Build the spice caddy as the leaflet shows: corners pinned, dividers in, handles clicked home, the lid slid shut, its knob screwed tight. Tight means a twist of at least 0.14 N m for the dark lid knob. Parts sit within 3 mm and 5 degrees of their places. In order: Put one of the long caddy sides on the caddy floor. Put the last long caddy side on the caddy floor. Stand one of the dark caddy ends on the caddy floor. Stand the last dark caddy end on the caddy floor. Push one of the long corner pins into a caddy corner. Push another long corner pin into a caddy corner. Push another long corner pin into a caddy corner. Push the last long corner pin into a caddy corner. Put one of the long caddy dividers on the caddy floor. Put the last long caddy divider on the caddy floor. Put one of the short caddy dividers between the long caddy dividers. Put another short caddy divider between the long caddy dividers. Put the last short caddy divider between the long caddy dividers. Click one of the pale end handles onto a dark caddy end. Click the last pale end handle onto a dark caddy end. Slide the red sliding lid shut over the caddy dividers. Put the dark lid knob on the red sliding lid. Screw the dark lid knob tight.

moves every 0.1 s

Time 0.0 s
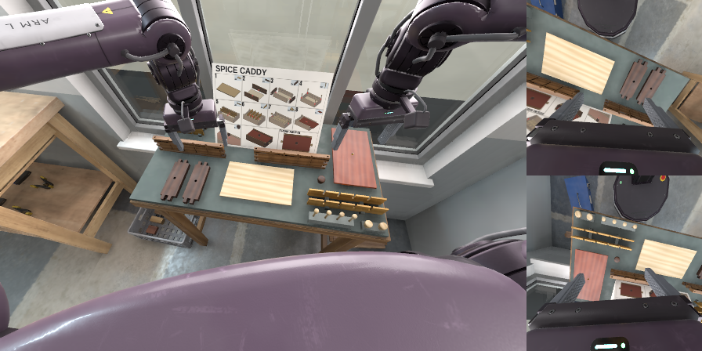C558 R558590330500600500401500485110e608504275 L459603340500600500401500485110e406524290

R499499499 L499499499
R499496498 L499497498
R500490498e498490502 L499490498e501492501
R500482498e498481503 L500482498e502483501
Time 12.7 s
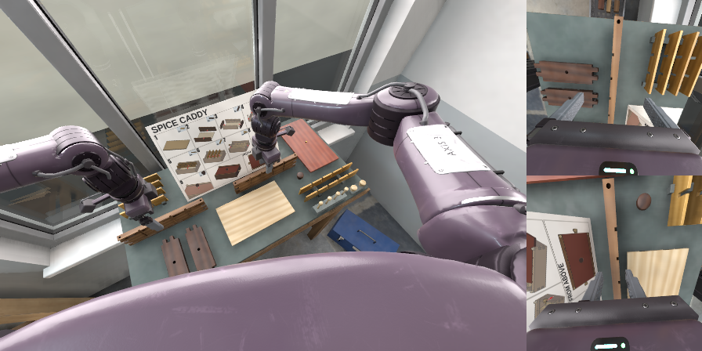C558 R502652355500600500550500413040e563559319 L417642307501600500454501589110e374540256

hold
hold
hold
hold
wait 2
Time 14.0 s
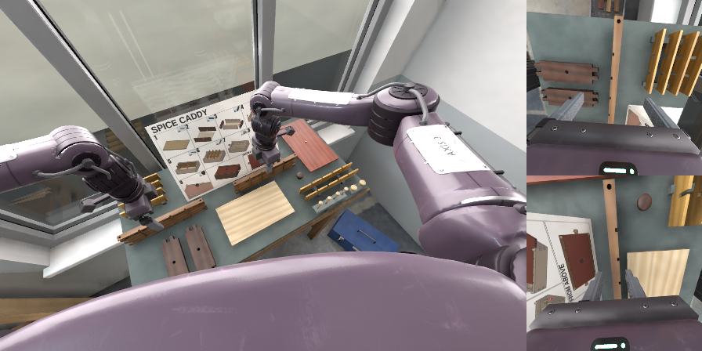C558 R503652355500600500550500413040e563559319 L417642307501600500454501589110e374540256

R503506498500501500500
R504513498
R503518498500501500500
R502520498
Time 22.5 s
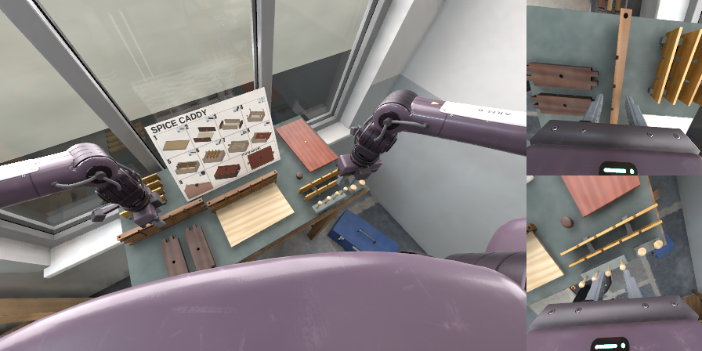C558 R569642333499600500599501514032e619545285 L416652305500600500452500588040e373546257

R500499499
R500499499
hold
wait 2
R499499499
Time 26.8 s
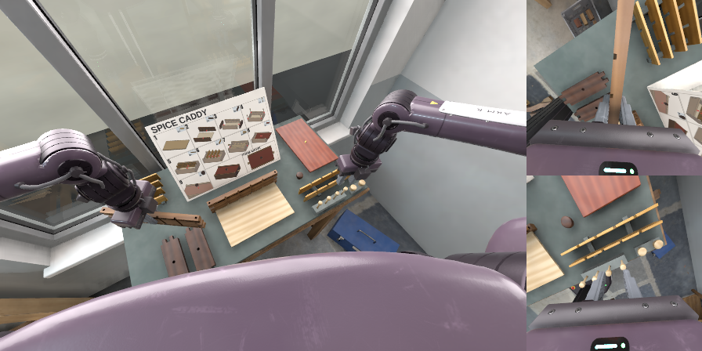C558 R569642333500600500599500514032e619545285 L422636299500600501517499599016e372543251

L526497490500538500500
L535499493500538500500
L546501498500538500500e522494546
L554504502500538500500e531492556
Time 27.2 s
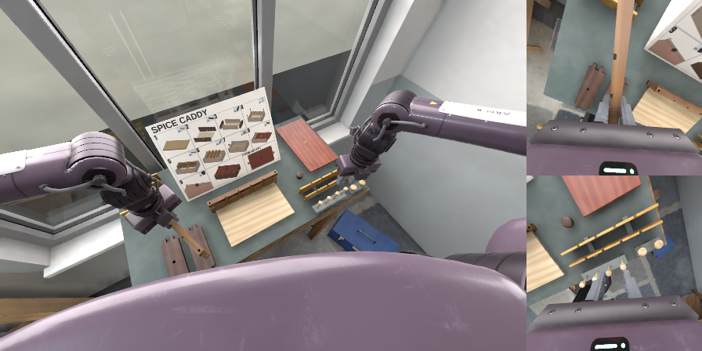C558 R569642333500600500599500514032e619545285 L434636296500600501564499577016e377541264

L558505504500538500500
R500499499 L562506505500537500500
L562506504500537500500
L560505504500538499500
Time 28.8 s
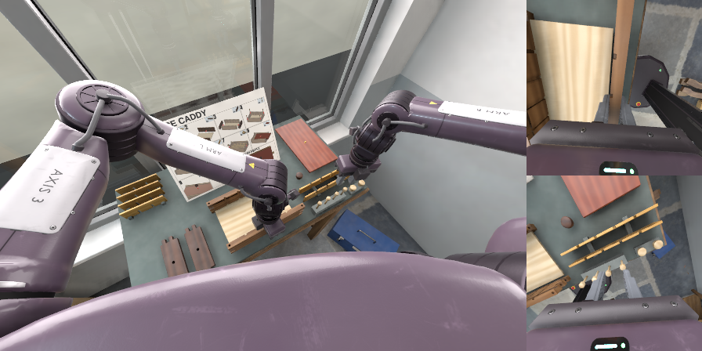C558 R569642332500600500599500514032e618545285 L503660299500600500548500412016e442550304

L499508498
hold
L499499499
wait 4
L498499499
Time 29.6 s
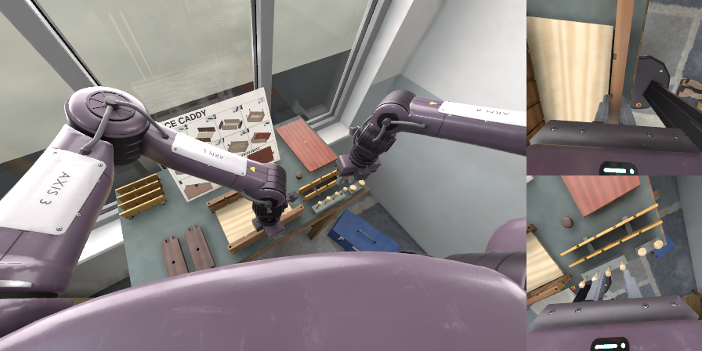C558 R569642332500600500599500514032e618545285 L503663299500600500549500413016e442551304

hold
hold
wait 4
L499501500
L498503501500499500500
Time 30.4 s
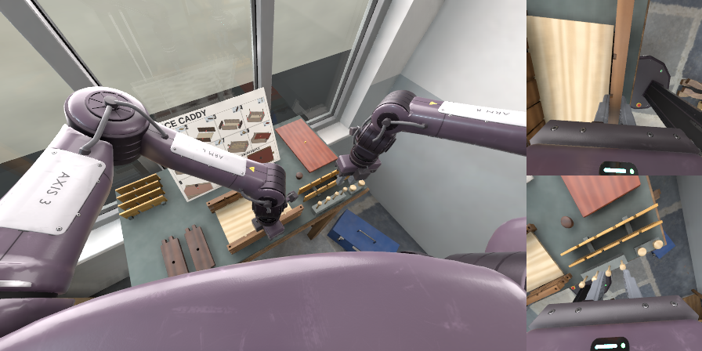C558 R569642332500600500599500514032e618545285 L503663299500600500549500413016e442551304

L496502500500498500500
L495500499500498500500
L494499499
L493499499500501500500
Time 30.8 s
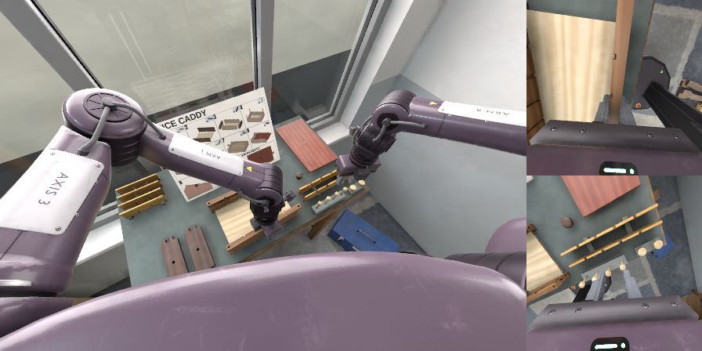C558 R569642332499600500599500514032e618545285 L501664299500600500550500414016e440552304

L494499502500502500500
L496499504500502500500
L497499503
hold
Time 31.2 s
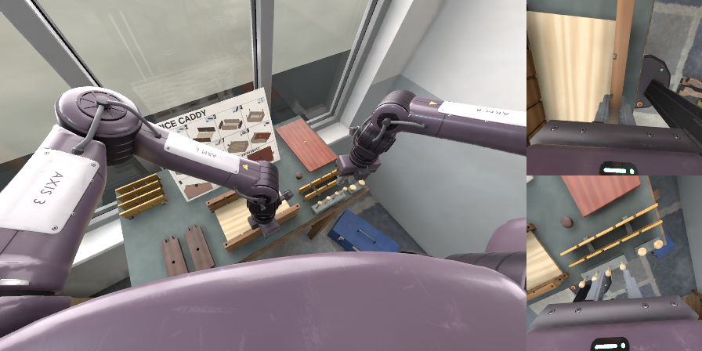C558 R569642333500600500599500514032e618545285 L500664300501600499548499412016e439551304

hold
L498499500501500501500
hold
hold
L499499500
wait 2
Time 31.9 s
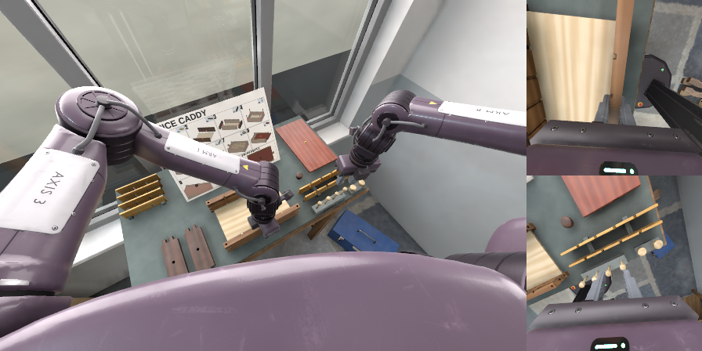C558 R569642333500600500599500514032e618545285 L500664300501600499548499412016e439551304

L499500500500500500516
hold
hold
L499500500501500501500
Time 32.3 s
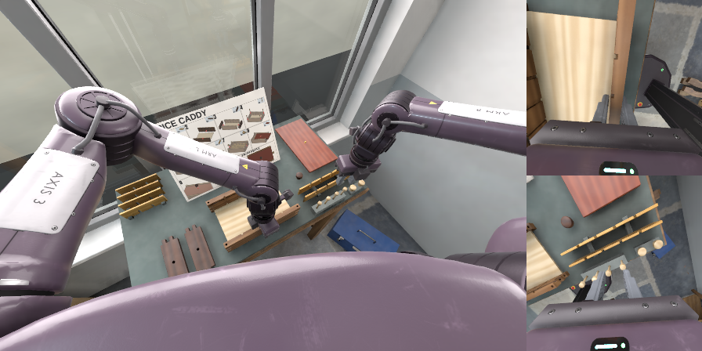C558 R569642333500600500599500514032e618545285 L500664301501600499548499412027e439551304

hold
hold
hold
hold
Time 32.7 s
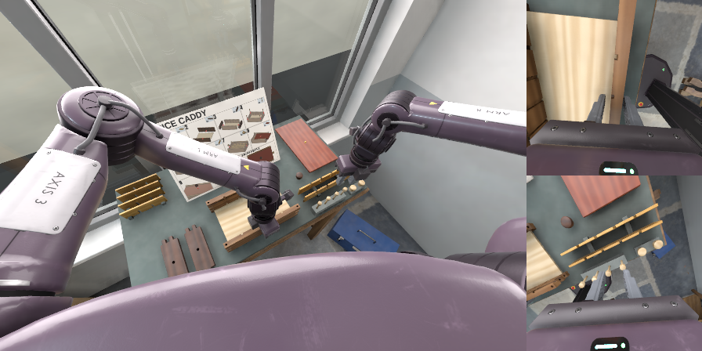C558 R569642332500600500599500514032e618545285 L500664301500600500548500412032e440551304

hold
L499488499
L499477499e496483501
L497466499500498500500e494478499
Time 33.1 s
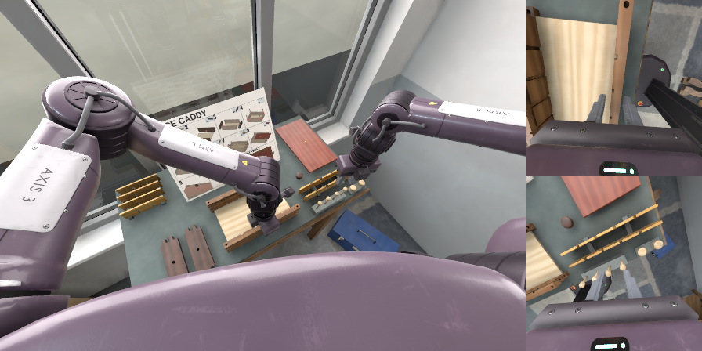C558 R569642332500600500599500514032e618545285 L500657301500600500548500412032e439547304

L494460498500496500540e487475498
L484463495500488500540
L472470493499479500540
L459478492499470500540
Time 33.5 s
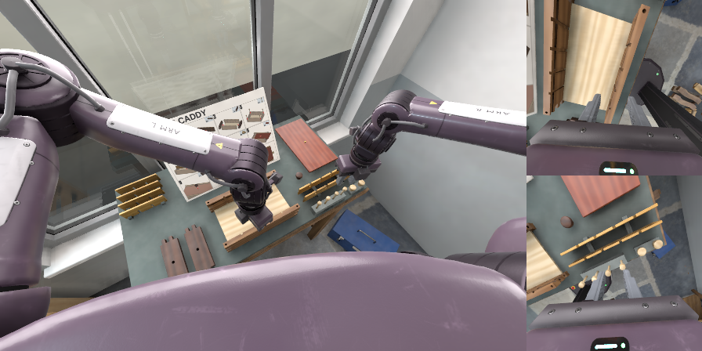C558 R568642333499600500599501514032e617545285 L493643299500600500563500423048e428538302

L452485491500463500500
L450495490500461500500
L450504490500461500500
L450511489500461501500e455509474
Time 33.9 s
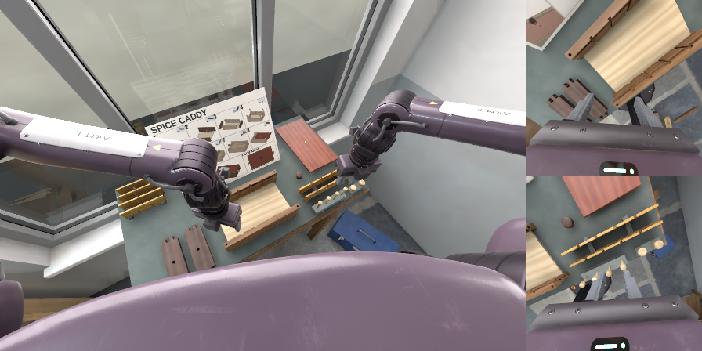C558 R569642333500600500599500514032e618545285 L469641295501600500598499478074e405539293

L451518489500462501500e460510472
L452528490500462500500e462516469
Re497497504 L453536491500463500500
L461538492500471500500
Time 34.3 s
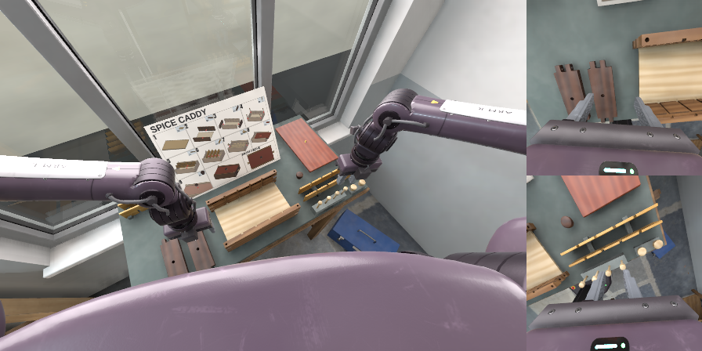C558 R569642333500600500599500514032e618545285 L448654292500600500594500535074e387545279

L472537494500480500500e481529476
L485530496500489501500e491527487
L495519498
L500508500
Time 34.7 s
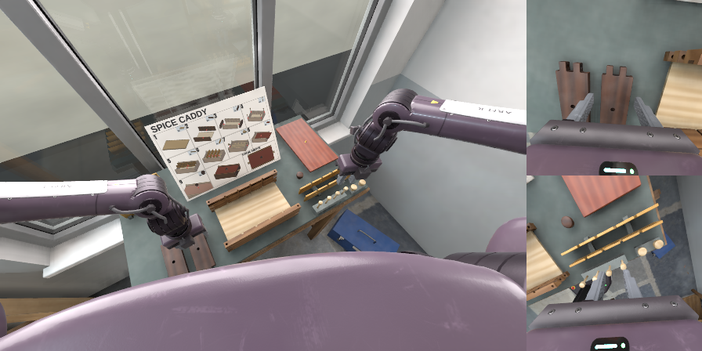C558 R569641333500600500599500514032e619544285 L443665291500600500588500548074e383554273

L501502499500500500500
hold
hold
hold
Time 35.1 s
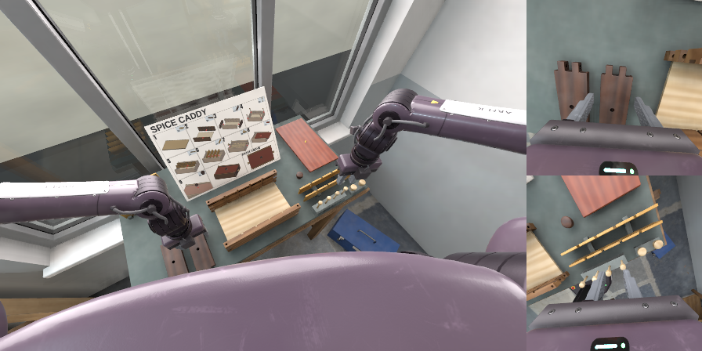C558 R569642333500600500599500514032e618544285 L443665291500600500588500548074e383555274

hold
hold
hold
hold
L500500499
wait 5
L499506501
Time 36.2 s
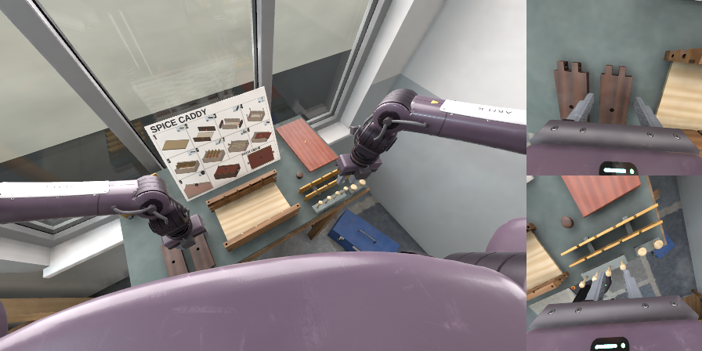C558 R569642333500600500599500514032e618544285 L443666291500600500588500548074e383555274

L499512502
L499512501
L499509500501499499500
L499505500
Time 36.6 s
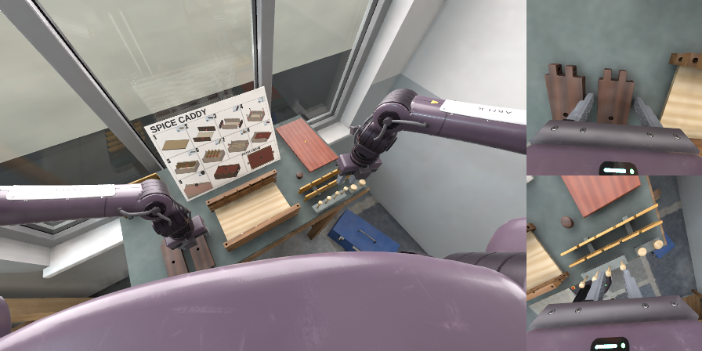C558 R569642333500600500599500514032e618544285 L442671291500600500587500549074e384558274

L500501499500500500500
hold
L500500499500500500460
L499500499500500500460
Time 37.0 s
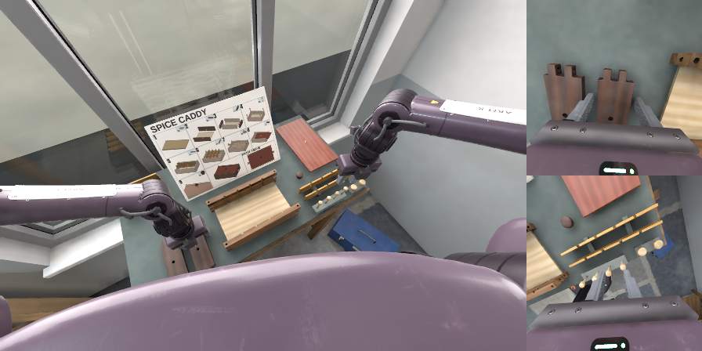C558 R569642333500600500599500514032e618544285 L443671292500600500587500548074e384558274

L499500499500500500460
hold
L500499499501500500460
L500499499501500500490
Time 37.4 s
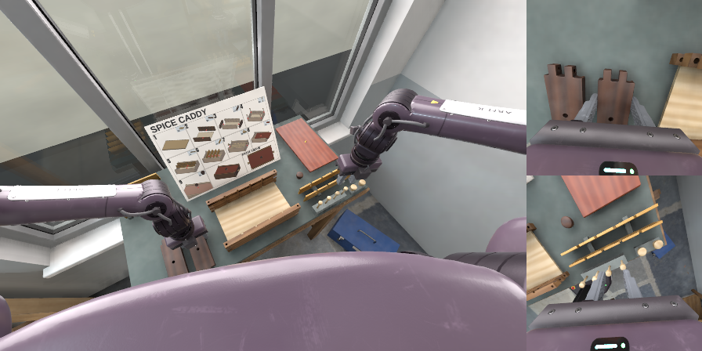C558 R569642333500600500599500514032e618544285 L443671292500600500587500548057e384558274

L500500499500500500490
L500500499500500500490
hold
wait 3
L500489499
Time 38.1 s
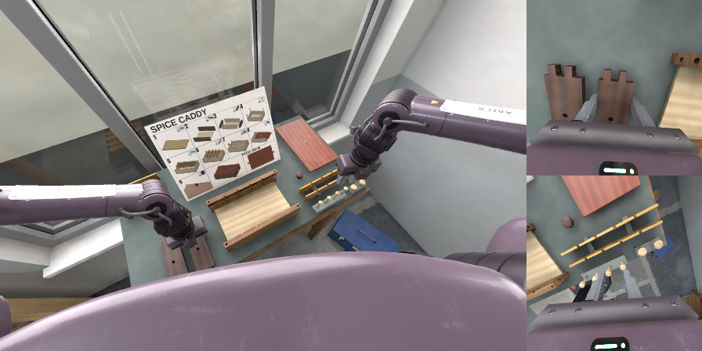C558 R569642333500600500599500514032e618544285 L443671292500600500588500548057e384558274

L500478499
L500467499
R498498498500500500513 L500459499499499500500e496478496
R489495497499500504500 L501454500499496501500e497475499
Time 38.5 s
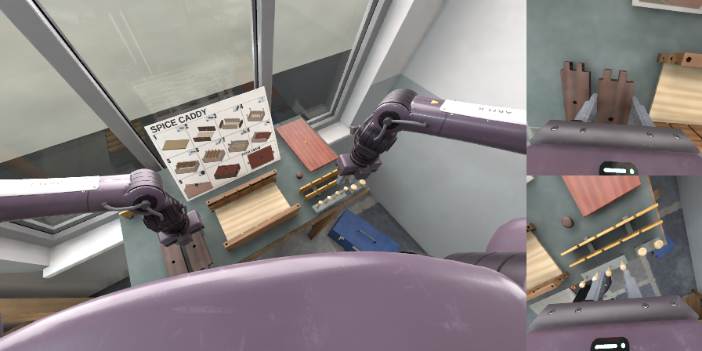C558 R569641332500600500599500514032e618544285 L443657292500600500587500549057e381551272

R477490496499500508500 L504453501498492502500
R461484493498500514500 L508453502497485503500
R447479491498500519500 L512455503495479504500e518467520
R440475490497500521500 L516464505493473506500e529459529
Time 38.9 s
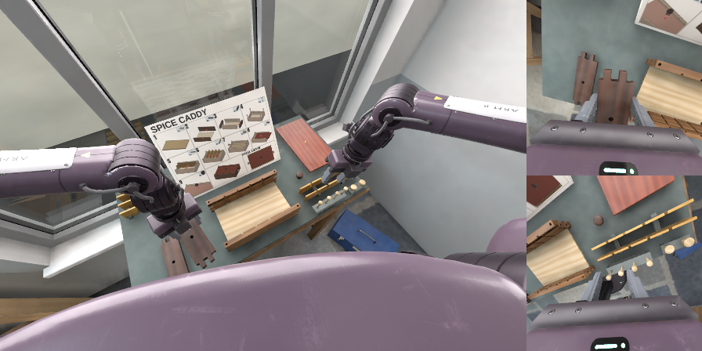C558 R556636331483599498598517513045e619544285 L446639293498600497577504563057e384539275

R437473489496500522500 L519475506492468506500e533464528
R436472489496500523500 L521487506492465506500e531480525
R436472489497500523500 L521494506491465505500e528489521
R440473489497499522500 L522498506490464503500e520497516
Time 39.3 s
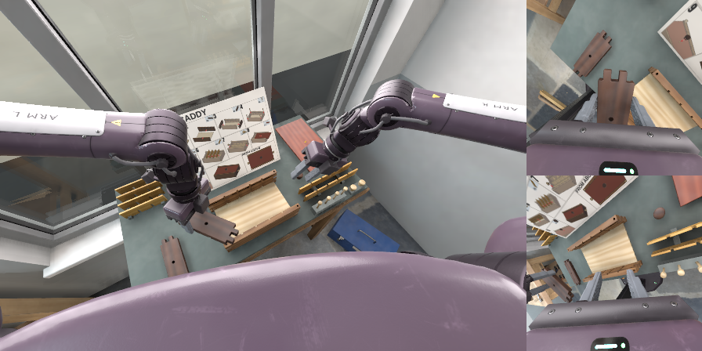C558 R528625327452587493587549512045e617545286 L454630295493598482537519591057e398528286

R447475490497499520500 L523498506490464501500e511507511
R461481493498500514500 L524499506490464499500
R476489495499501509500 L524499507490464498500
R488495497 L525498507490464497500
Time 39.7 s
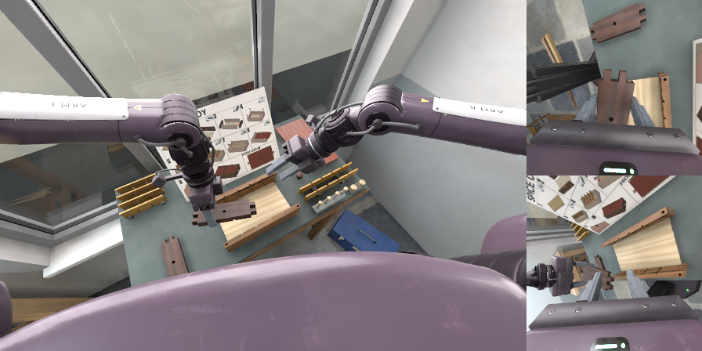C558 R507615323431572490571570510045e616547288 L466629299509593465477536590057e401534290

R497498498500500502500 L526498508491464496500
L526498509492464494500
L526498509493464493500
R499500499 L526498510494464492500
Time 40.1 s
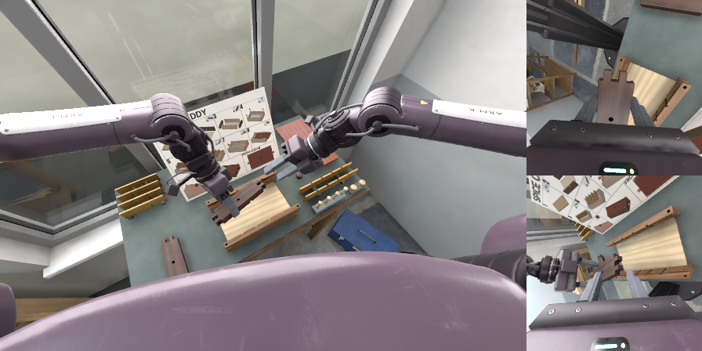C558 R506615323430570490570571510045e616547288 L478629303536587465437550560057e394545286

L526498512495464491500
L525498513496464490500
L525497513497464490500
L523497512499467490500e486519480
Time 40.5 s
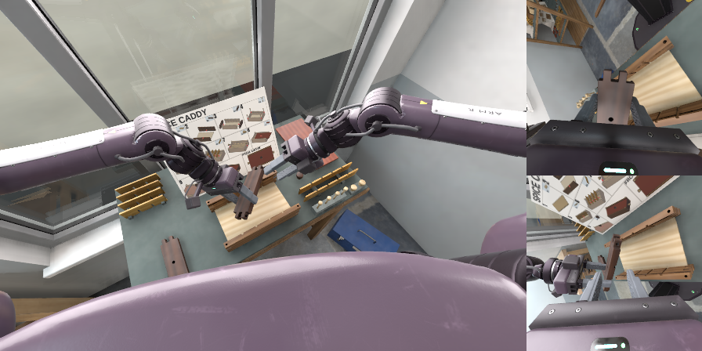C558 R506615323430570490570571510045e616547288 L490628310562578487424563515057e387556277

L519497511500471491500
L513498508501479493500
L508498505501487496500
L504499501
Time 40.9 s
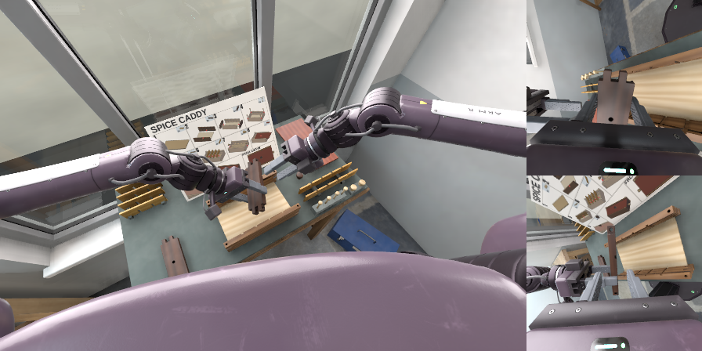C558 R506615323430570490570571510045e616547289 L496628314570571509430570490057e383562272

hold
hold
hold
hold
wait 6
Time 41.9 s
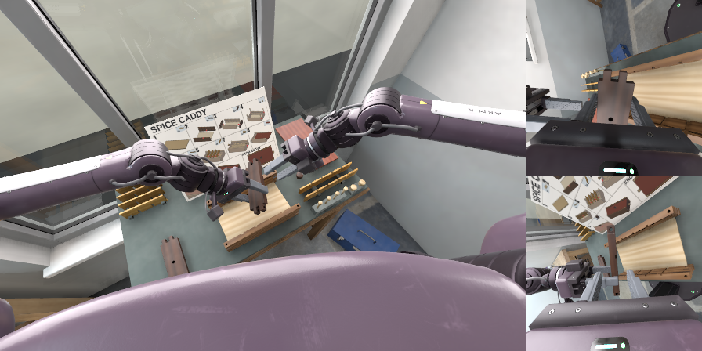C558 R506615323430570490570571510045e616547288 L497628314570571510430570490057e383562272

R494504498
R489510497
R484515496
R481518496
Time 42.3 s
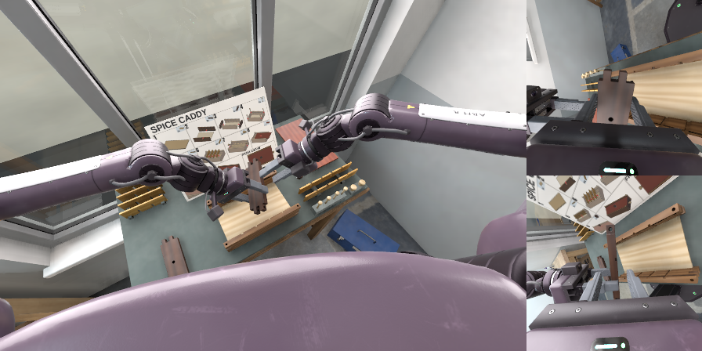C558 R502619323430570490570571510045e613548292 L497628314570571510430570490057e383562272

R480519495499501500500e484505519
R480518496e483506518
R485514496
R491508497
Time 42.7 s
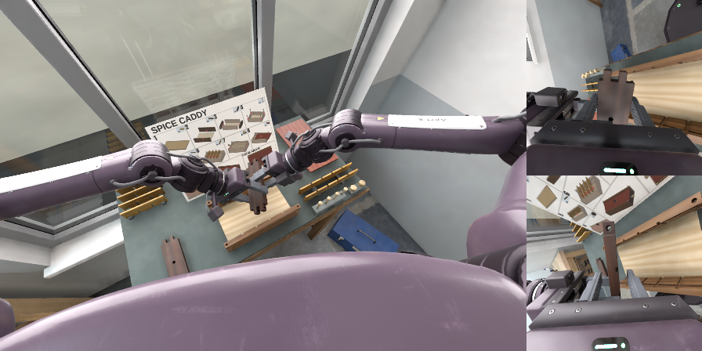C558 R494627321430570489570571509045e607552299 L497628314570571510430570490057e384562272

R497503498 L500499498
hold
hold
R500499499500500500460
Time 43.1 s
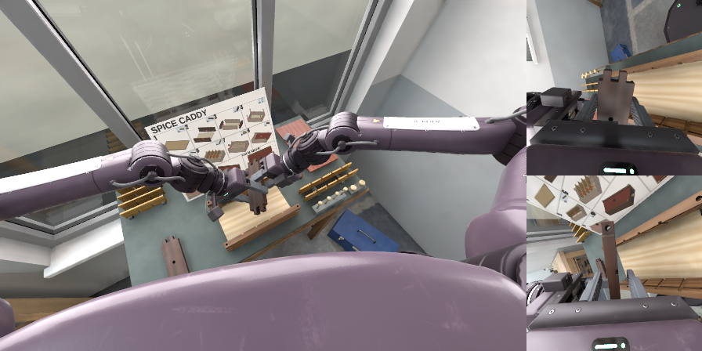C558 R493629321430570490570571509045e607553299 L497628314570571510430570490057e383562272

R499499499500500500460
R499500499500500500460
hold
hold
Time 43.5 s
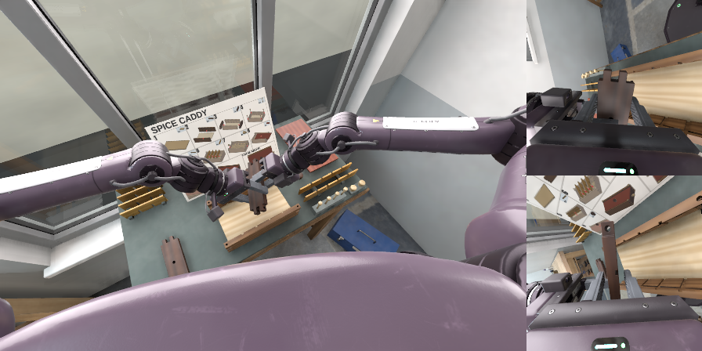C558 R493629321430570489570571509028e607553300 L497628314570571510430570490057e384562272

R500499499500500500465
hold
R500499499 L500499499501499500500
hold
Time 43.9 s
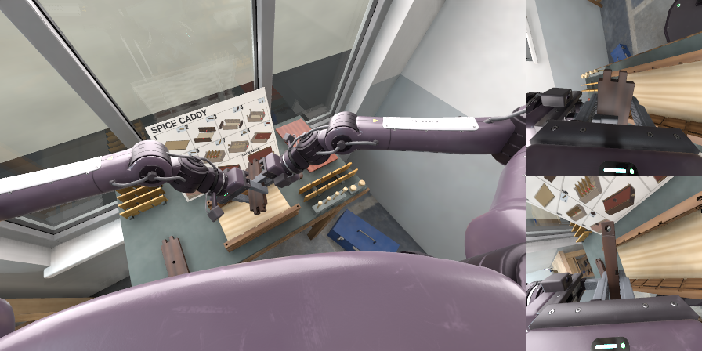C558 R493629321430570489570571509016e607553300 L497628314570571510430570490057e384562272

hold
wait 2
L500500499500500500521
hold
hold
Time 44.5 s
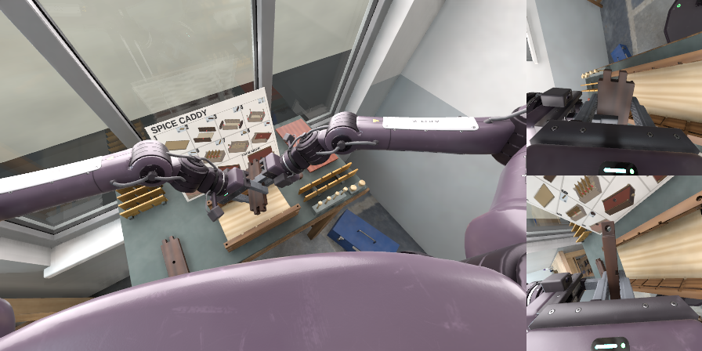C558 R493629321430570489570571509016e607553300 L497628314570571510430570490065e384562272

hold
hold
hold
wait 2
L494493498
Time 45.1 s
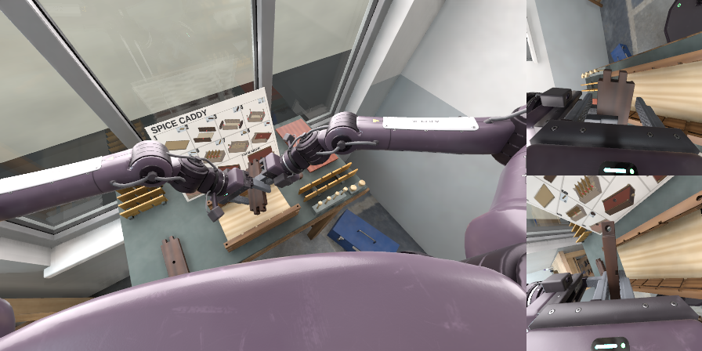C558 R493629321430570489570571508016e607553300 L497628314570571510430570490078e384562272

L487486497
L481481496
R500499499501501500500 L479478496
R502500501500506498500 L483482496
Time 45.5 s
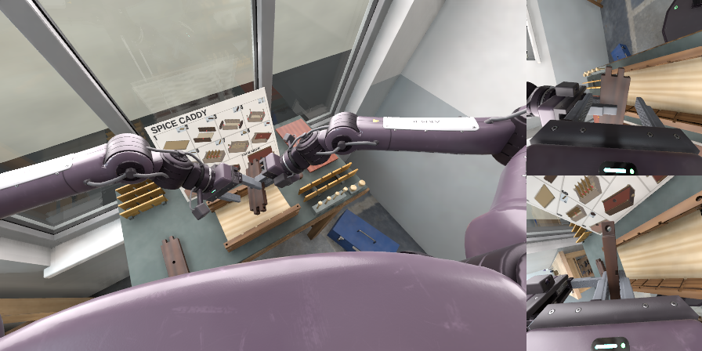C558 R493629321430570490570571508016e607553299 L489621313570571510430570489078e378558265

R505501503500513496500 L489488497500501500500
R509503507500522494500 L491496496500506501500
R513505510499530492500 L490502494500512504500
R515505511498534490500 L485506492500520506500
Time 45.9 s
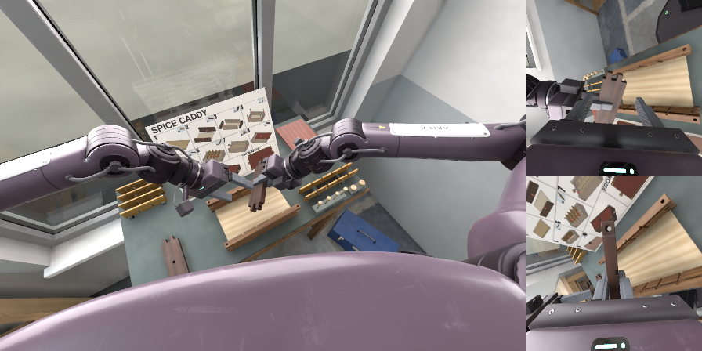C558 R496631325437577511575564484016e609553297 L484619311568573504427569496078e377555264

R516505511497536490500e490496510 L480509489500527508500
R516506510495537490500 L475510488501532509500e514483525
R517506509494537491500 L472510488503534509500
R517505508493537492500 L471511488504535509500
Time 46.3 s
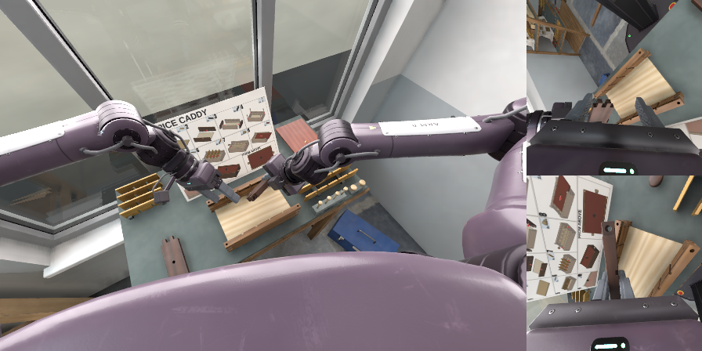C558 R504633329462586534561551440016e603552303 L474623307554581477426559533078e382549272

R518504507492537493500 L471511487505536509500
R518504506491538494500 L471510489507536509500e518478522
R517505504490538495500e465490521 L470511490508535508500e520472518
R516505503489537497500e467476517 L470511491508535506500e517476514
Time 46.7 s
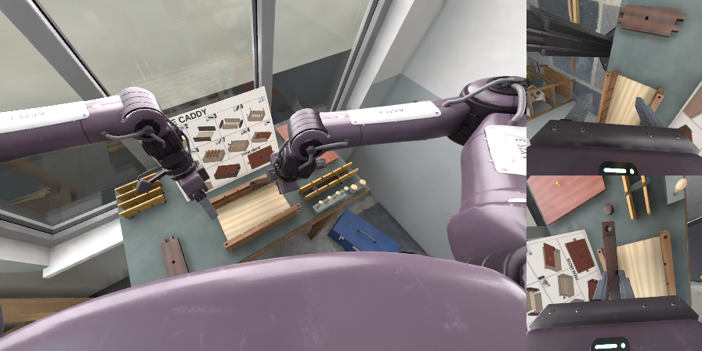C558 R512635332490593535520537409016e589550312 L460627302526589463449545573078e389539281

R516504503489537498500e472468512 L471510492509535505500e515477510
R516504503489537500500e480473507 L472510492510535504500e511477505
R515503503489537502500e490487503 L472509493510535502500e505483500
R514504502490538504500e498493500 L473510494510535501500
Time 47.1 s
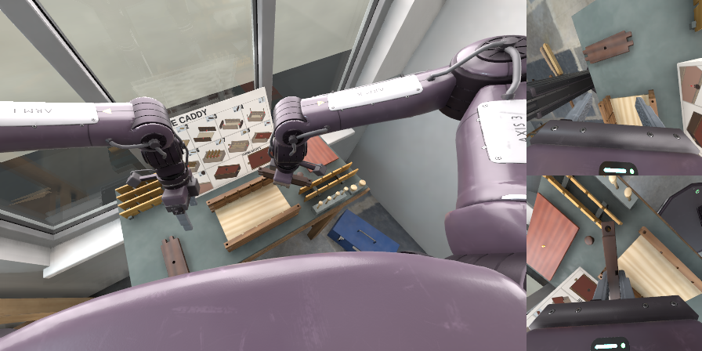C558 R518638334505597522472523407016e581540315 L449632299505594467488533594078e393530282

R513504502491537505500e505499498 L474510494510535499500e491498490
R511503503492535506500e512507496 L474510494510535498500
R509505503493532507500e514511495 L474509495510535497500
R507512502495525506500 L476509494509535496500e476510473
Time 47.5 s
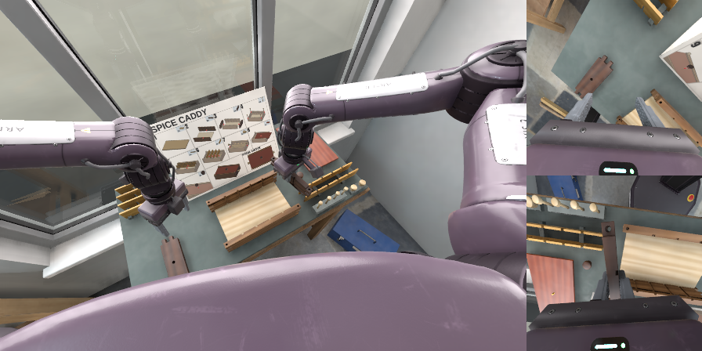C558 R523640336503600503421505439016e586541314 L435637297493599486546516587078e387529275

R506520501497517504500 L477509494508534494500e471521464
R502528500499509502500 L479509494506531494500e471525460
R500533499e496523502 L482507495505527495500e478523463
R500535499 L487505496504520496500e487518472
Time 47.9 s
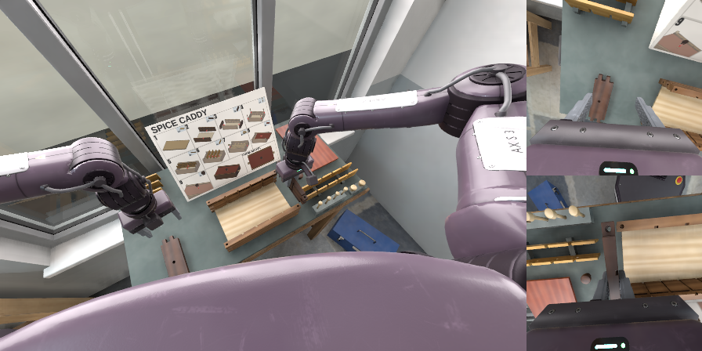C558 R525651337500600500412500453016e586550314 L427641296497600497579504561078e374539258

R501534500 L493503497502512497500e492510481
R502527500 L498501498501505499500e498504494
R502518499
R501508499
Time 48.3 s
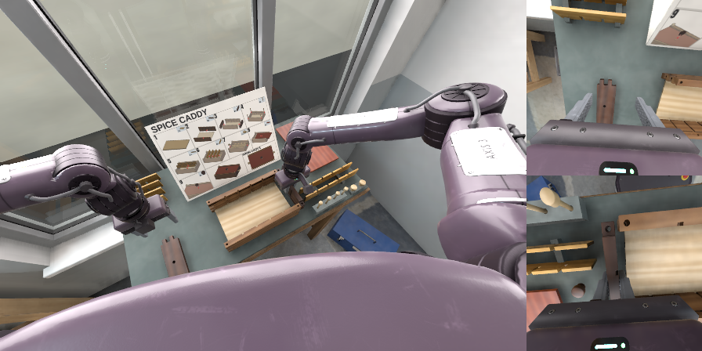C558 R525665337500600500412500452016e584556314 L424642295500600500588500547078e372542252

L501499499500500500500
hold
hold
R501499499
